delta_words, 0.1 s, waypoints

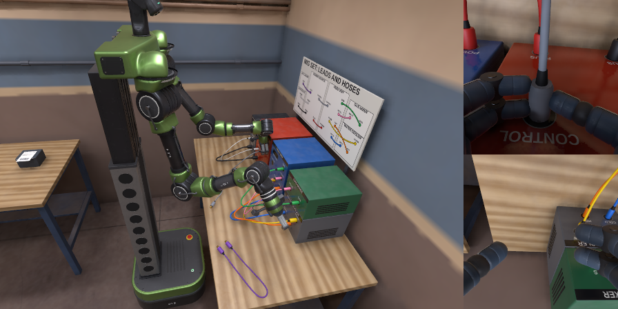R 217 750 652, 34 93 14, -38 0 92, 59, tips 0 -39 137, 12 38 138, -12 37 138. L 239 869 1316, 11 99 3, -19 -1 98, 13, tips 0 15 128, 12 -16 130, -12 -15 130. Base. Camera 1061, 2 56 83, 100 -4 0

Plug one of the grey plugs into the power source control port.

R right 0 close 1t500500499i500500500m500499498 L right 0 open 5t500502500i500497500m500497500 B500500500
